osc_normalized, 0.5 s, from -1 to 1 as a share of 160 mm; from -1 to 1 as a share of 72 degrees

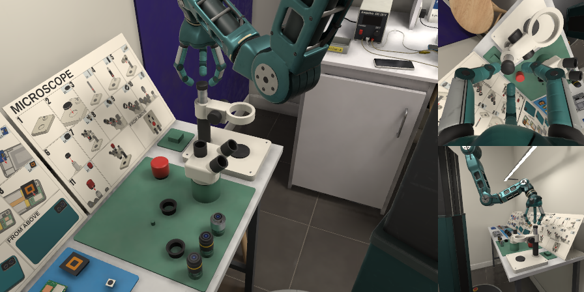R 471 -99 229, 0 -1 -100, -65 76 -1, 44, tips 0 -30 153, 26 15 152, -26 15 153. Base. Camera -138 462 677, 55 -55 -63, -72 -69 -1

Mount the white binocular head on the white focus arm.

[-0.375, 0.374, 0.048, -0.001, -0.003, 0.033, 0.40, 0.000, 0.000, 0.000, 0.000, 0.000, 0.000, 0.000, 0.000, 0.000, 0.000, 0.000, 0.000]
